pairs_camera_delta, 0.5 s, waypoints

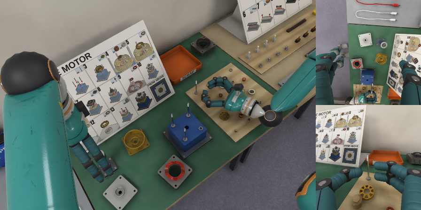R 172 -62 893, -79 -42 44, 59 -71 39, 21, tips 0 -20 130, 12 18 131, -12 18 131. L -153 92 542, 11 56 82, -58 -63 51, 126, tips 0 75 145, 12 -74 147, -12 -74 147. Base. Camera 778, -11 -56 -82

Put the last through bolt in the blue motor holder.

R: position x=-24 y=-11 z=+13 rotation rx=-0.5 ry=-0.5 rz=-1.0 grip=-6 thumb thumb_x=+0 thumb_y=+2 thumb_z=+0 index index_x=+0 index_y=-3 index_z=+0 middle middle_x=+0 middle_y=-3 middle_z=+0 | L: position x=+0 y=+0 z=+0 | base forward=+0 left=+1 turn_left=+0.0
